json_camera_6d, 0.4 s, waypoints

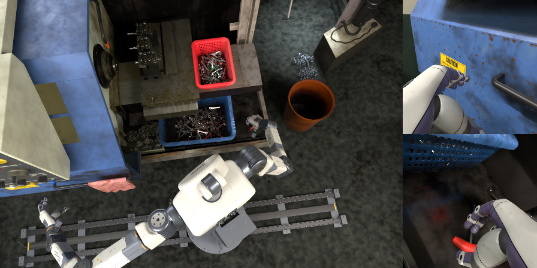R 334 -50 1988, 4 34 94, -60 -74 29, 38, tips 15 20 125, 23 73 125, 6 73 125, -10 40 63, -22 40 56. L -736 356 1528, 9 -47 88, 92 38 11, 96, tips 15 12 123, 21 -106 124, 4 -106 125, -13 -107 122, -28 -104 102. Base. Camera 2565, -4 -33 -94
{"right": {"position": [0.334, -0.050, 1.988], "rotation": [-0.797, 0.579, -0.172, -0.602, -0.743, 0.291], "gripper": 0.038, "thumb": [0.015, 0.020, 0.125], "index": [0.023, 0.073, 0.125], "middle": [0.006, 0.073, 0.125], "ring": [-0.010, 0.040, 0.063], "little": [-0.022, 0.040, 0.056]}, "left": {"position": [-0.736, 0.356, 1.528], "rotation": [0.383, -0.795, -0.470, 0.919, 0.379, 0.108], "gripper": 0.096, "thumb": [0.015, 0.012, 0.123], "index": [0.021, -0.106, 0.124], "middle": [0.004, -0.106, 0.125], "ring": [-0.013, -0.107, 0.122], "little": [-0.028, -0.104, 0.102]}, "base": [0.000, 0.000, 0.000]}

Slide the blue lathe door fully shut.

{"right": {"position": [0.330, -0.077, 1.905], "rotation": [-0.797, 0.579, -0.172, -0.602, -0.743, 0.291], "gripper": 0.038, "thumb": [0.015, 0.021, 0.125], "index": [0.023, 0.073, 0.125], "middle": [0.006, 0.074, 0.125], "ring": [-0.010, 0.040, 0.065], "little": [-0.022, 0.040, 0.058]}, "left": {"position": [-0.735, 0.329, 1.548], "rotation": [0.383, -0.795, -0.470, 0.919, 0.379, 0.108], "gripper": 0.096, "thumb": [0.015, 0.012, 0.123], "index": [0.021, -0.106, 0.124], "middle": [0.004, -0.106, 0.125], "ring": [-0.013, -0.107, 0.122], "little": [-0.028, -0.104, 0.102]}, "base": [0.000, 0.000, 0.000]}
